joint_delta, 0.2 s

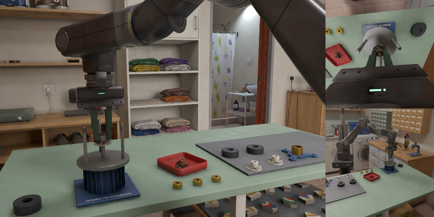R joints -55 54 41 0 85 34, 504 512 148, 0 0 -100, -36 93 0, 20. Torso joints 430. Camera -165 350 318, 99 1 -16, 1 -100 -1

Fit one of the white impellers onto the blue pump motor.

R500500506500492500495
